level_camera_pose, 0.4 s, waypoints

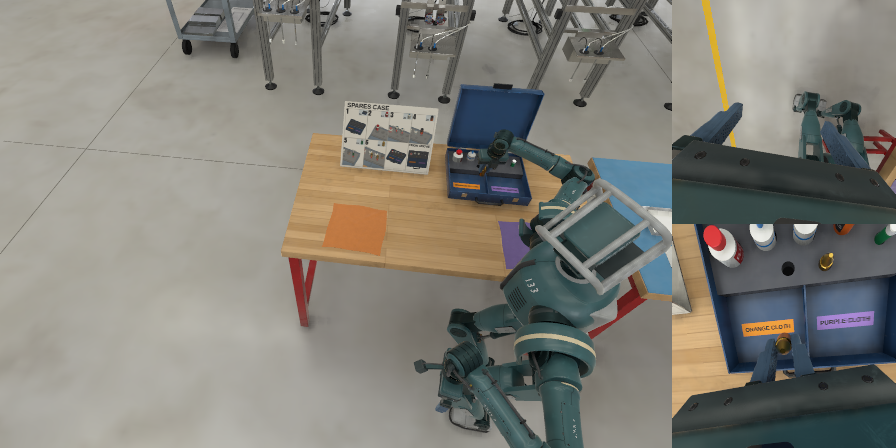R 642 1148 1205, 0 97 23, 100 0 -1, 21. L 284 1055 287, 0 100 0, 31 0 95, 110. Base. Camera 1272, 0 79 62, 100 0 0
R661787551500597523600500499021 L571764322500600500531500595110 B500500500

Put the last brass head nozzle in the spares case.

R667789575502597524600500493015
